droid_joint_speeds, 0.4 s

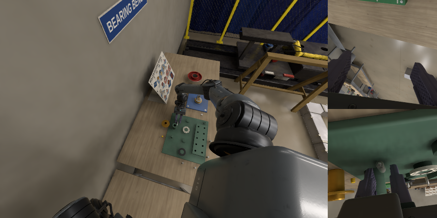R joints 11 57 -41 50 -80 25 135, 230 -450 898, -16 69 -71, -97 -22 0, 25. L joints 118 19 -122 135 -70 43 11, 200 188 1239, -53 37 -76, -15 -93 -35, 94. Torso joints 648. Base. Head -66 60. Camera 187 -61 1764, 20 -45 -87, -91 -41 0

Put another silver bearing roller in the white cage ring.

[0.07, -0.02, -0.12, -0.07, 0.03, 0.05, -0.02, 0.73, 0.00, 0.00, 0.00, 0.00, 0.00, 0.00, 0.00, 0.00, 0.000, 0.000, 0.000, 0.000, 0.00, 0.00]
